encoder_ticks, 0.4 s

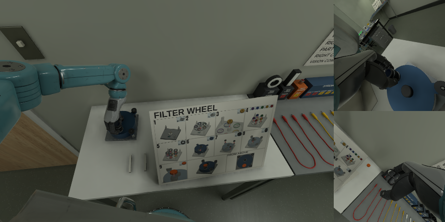R joints 39 57 5 99 71 -98 -11, 468 -438 343, 0 0 -100, 92 39 0, 34, tips 15 22 125, 24 72 125, 6 71 125. L joints 79 34 -103 68 107 -96 -148, 420 278 82, 0 -1 -100, 100 0 0, 27, tips 15 -26 125, 24 -68 126, 6 -68 126. Torso joints 373. Base. Head 10 52. Camera 121 13 622, 60 11 -79, 18 -98 0
2496,2692,2107,3180,2856,934,1920,34,15,22,125,24,72,125,6,71,125,2949,2440,876,2817,3263,956,362,27,15,-26,125,24,-68,126,6,-68,126,373,0,0,2048,2166,2641

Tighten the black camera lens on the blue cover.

2497,2692,2107,3180,2857,934,1921,35,15,22,124,24,72,125,6,71,125,2993,2400,795,2944,3089,920,117,12,14,-39,122,23,-61,124,6,-61,123,372,0,0,2048,2165,2641
